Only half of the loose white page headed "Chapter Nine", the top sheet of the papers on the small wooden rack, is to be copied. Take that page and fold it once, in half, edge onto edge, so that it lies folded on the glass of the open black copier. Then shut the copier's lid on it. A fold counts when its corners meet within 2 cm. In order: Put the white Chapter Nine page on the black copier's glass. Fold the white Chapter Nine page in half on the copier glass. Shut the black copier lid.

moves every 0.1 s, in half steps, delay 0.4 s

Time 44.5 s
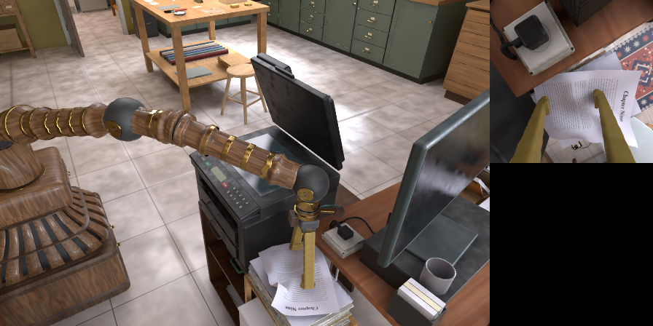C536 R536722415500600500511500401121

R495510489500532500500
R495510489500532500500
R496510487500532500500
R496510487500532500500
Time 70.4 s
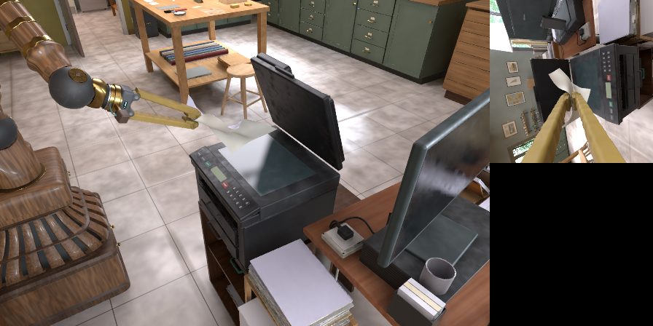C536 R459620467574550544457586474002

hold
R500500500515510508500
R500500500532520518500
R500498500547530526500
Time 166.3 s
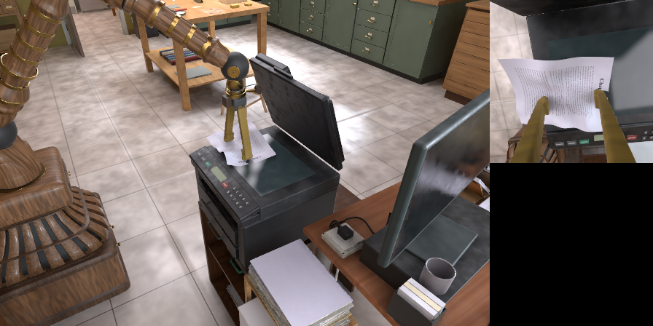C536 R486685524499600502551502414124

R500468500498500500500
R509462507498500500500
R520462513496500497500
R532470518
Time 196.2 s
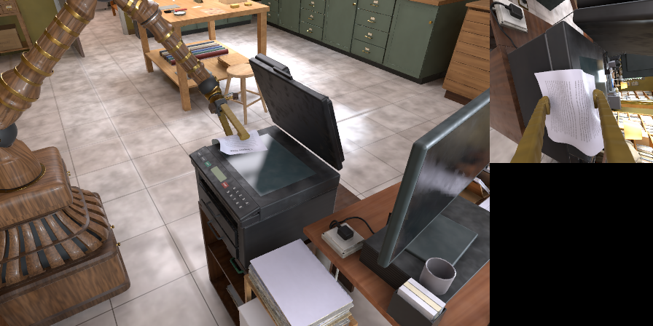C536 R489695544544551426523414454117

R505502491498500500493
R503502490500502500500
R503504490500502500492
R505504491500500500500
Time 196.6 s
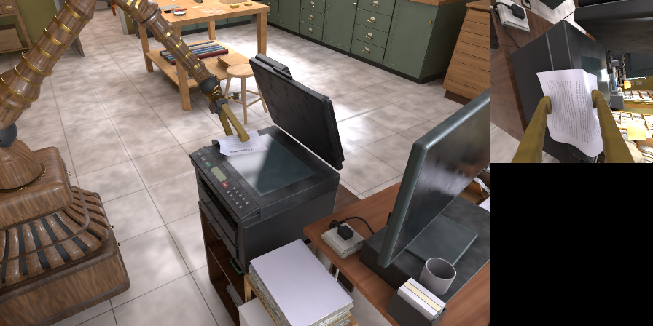C536 R489696544543554428525416452110

R505504491500500500500
R503508490502502500500
R503510490502502500500
R503510492502500500508
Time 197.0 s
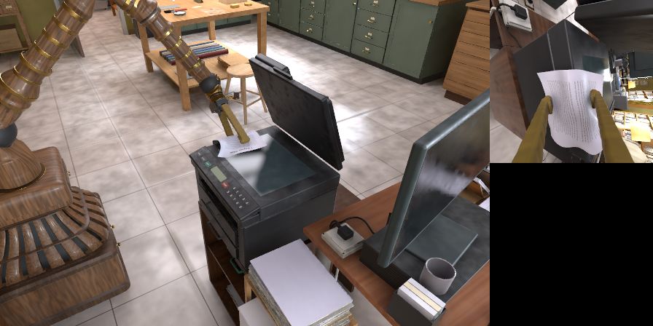C536 R489697544542557429526418449104

hold
hold
hold
hold
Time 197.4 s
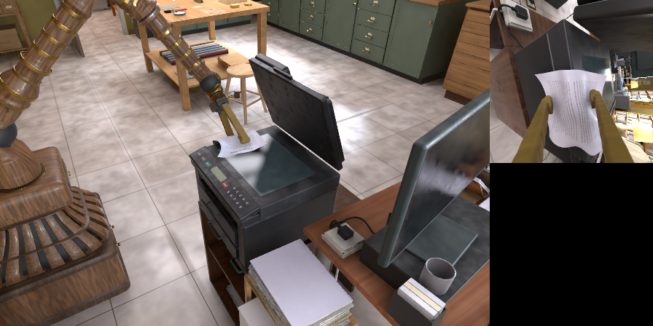C536 R489696544541558430527419448103

hold
R503510492502502500510
R501510496508502503508
R497506506515500508506
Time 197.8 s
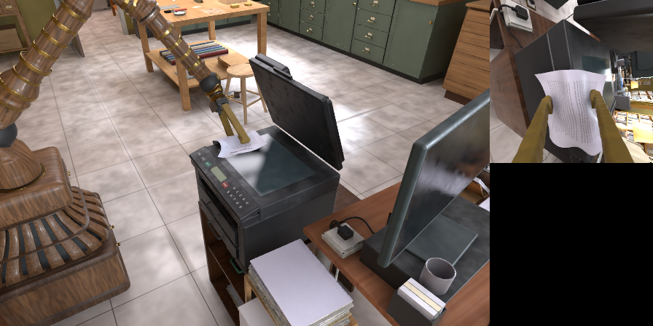C536 R489696544542559430527419448104

R497502508517500508500
R497502508515502508504
R497504508517502508500
R497506510519502507509
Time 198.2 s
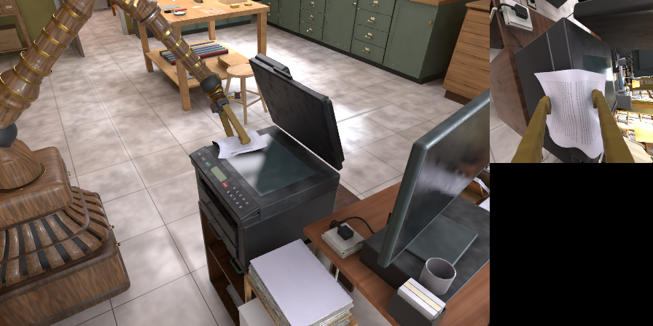C536 R490697543540560431527420446115

R497504508519502507500
R497500508519502509500
R497500510519502509500
R499500510521502509504
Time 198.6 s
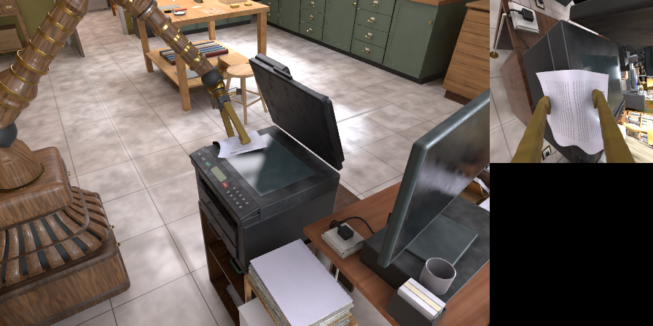C536 R489697545536569438531428438119

R497502508521504511500
R497498506519502511500
R497500508519500509500
R497500508521502509504
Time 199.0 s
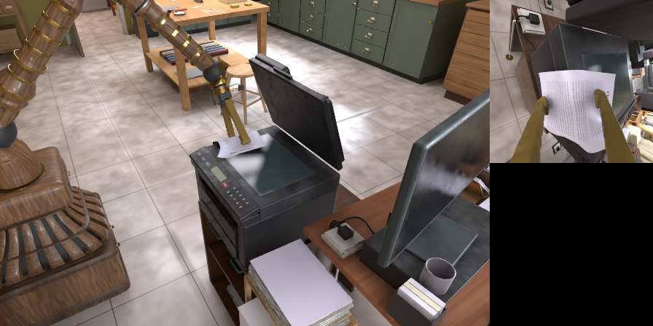C536 R488696547532578446533438429126

R495500507521502511500
R495498505519500511500
R496500503519498511500
R495500505519500511500
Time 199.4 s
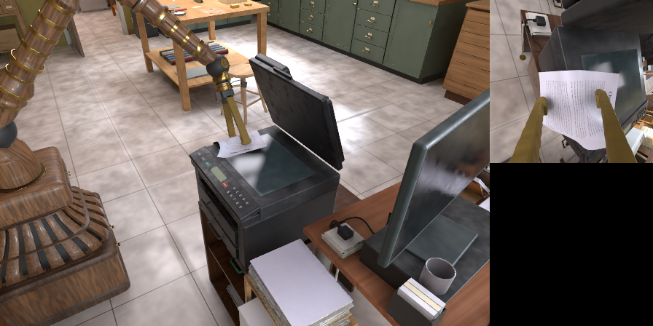C536 R488695549526586456535449422132

R495502505519500511500
R495502505517500508500
R497506506513500506500
hold
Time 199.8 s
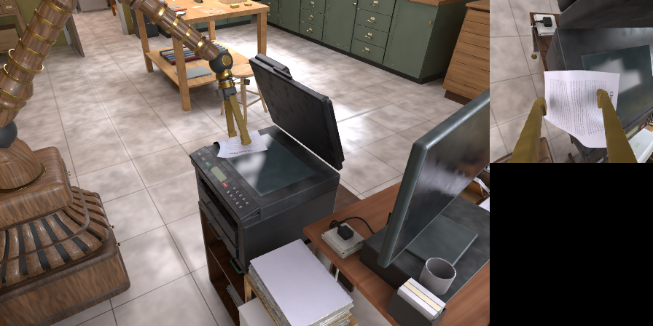C536 R487693550519592466538461416137

hold
hold
hold
hold
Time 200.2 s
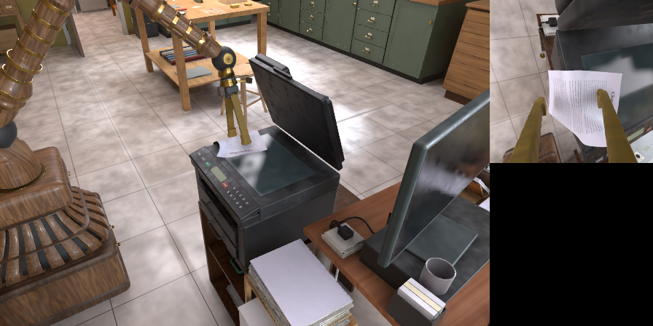C536 R487691551515595474540470413138

hold
R498512502506498503500
R494512501501494504500
R492514503499488506500
R492512503501486504500
R492512503504486503500
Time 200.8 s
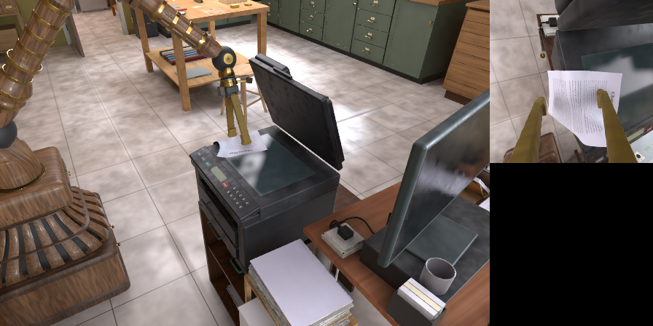C536 R487691551515595474540470413138

R490510501505486505500
R492510503505486505500
R492510501506486503500
R492510501506486503500
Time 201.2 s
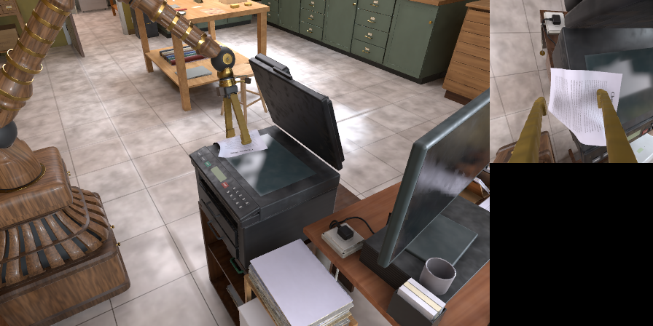C536 R486692551516595472546467417137

R492510501505486505500
R492510501505486505500
R494510501505490505500
hold
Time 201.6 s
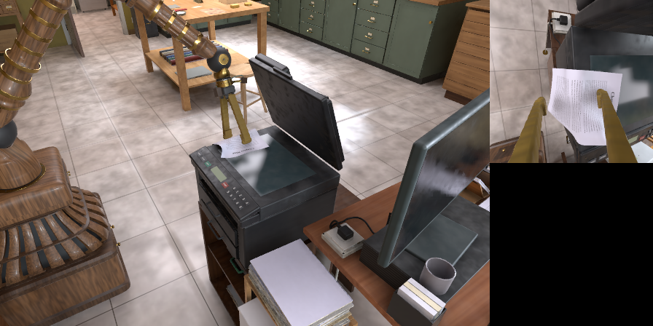C536 R484692551519594473554467423138

hold
hold
hold
R498506502514498500500
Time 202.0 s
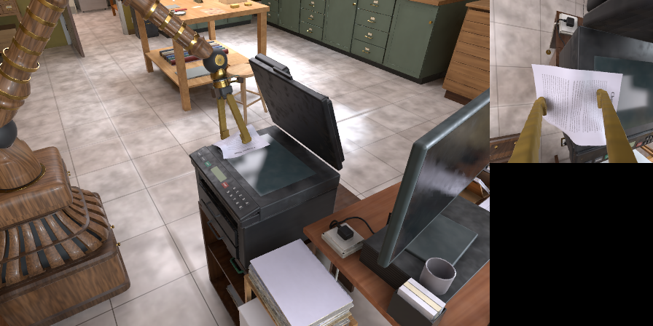C536 R483692551521595475561467428137

R499502504525498495500
R499502504527498494500
R499502504525500493500
R504504503520506499500
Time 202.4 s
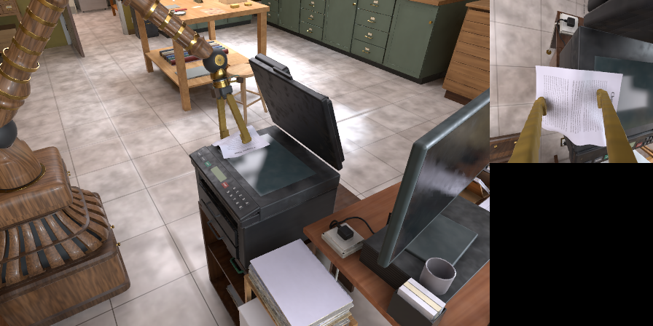C536 R483692551521595475561467428137

R505506505514512504500
R507508505507514505500
R507510505506516503500
R507510505506514503500
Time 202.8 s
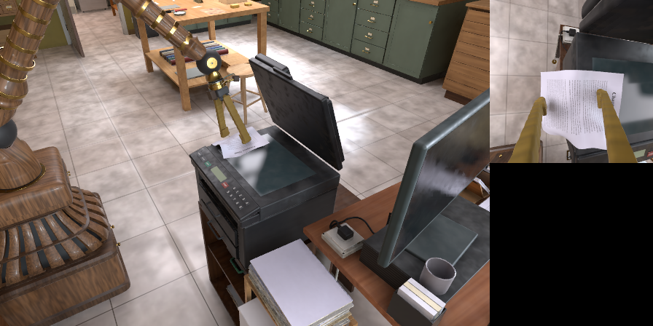C536 R483690552528595489559474424137

R506510503505512505500
R502510502500508512500
R498512500495504520500
R496512499495502522500
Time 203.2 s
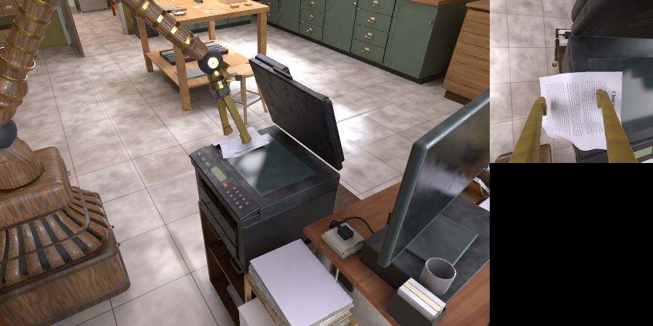C536 R485690553527596489551476417137

R496512499495500522500
R496512499498500516500
hold
hold
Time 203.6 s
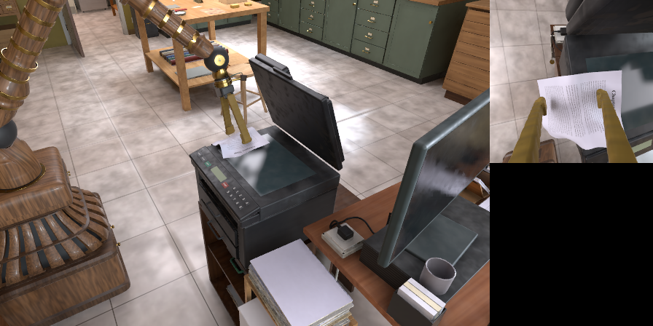C536 R486690553520597485547477415137

hold
R498510500506500503500
R498508502514500498500
R497504504521500491500
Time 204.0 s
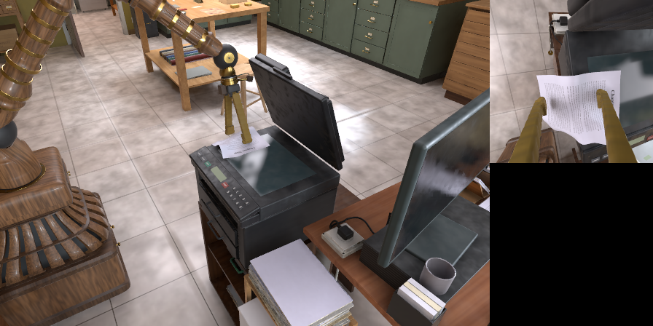C536 R486690553512597480549477416137

R500504502522498487500
R500504500522500487500
R502506502517504494500
R504506503512508502500
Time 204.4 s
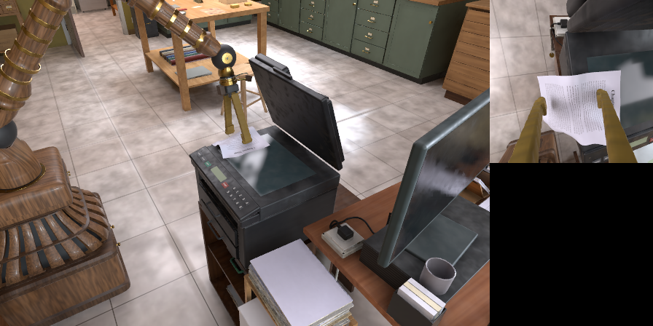C536 R486690553515598484548479415137

R506508503510510503500
R506510503507510505500
R502512502503508510500
R498512502498502518497
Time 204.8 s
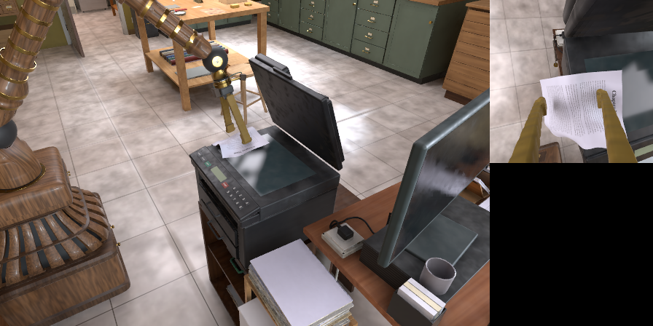C536 R486688553523597492545482413137

R496514499497500524500
R496514499497500524500
R496512499500498516492
R496510497505498507488
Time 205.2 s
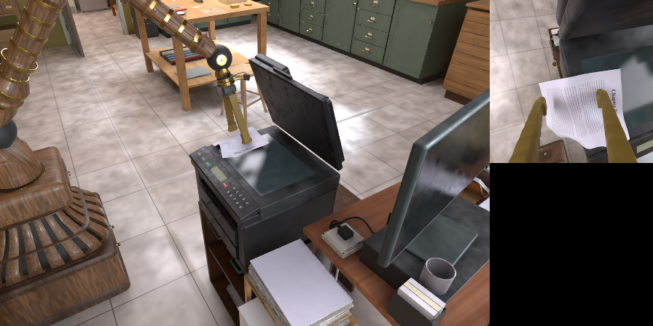C536 R487688554518598490540483410137

R498510498508496503500
R496512497507496505493
R499512496507496505500
R499512496508496503492
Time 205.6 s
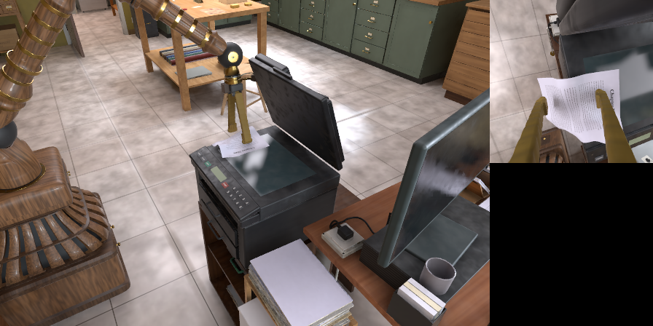C536 R487688553507598484543483411129

R496512497508496503500
R496512497507494505493
R496512497
R498512498505496505500
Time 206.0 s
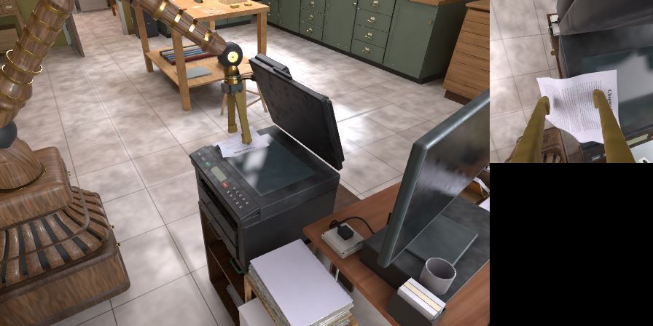C536 R487688552508598485545483412119

R498512498505496505500
R499512496508496503500
hold
R498512500505498505500
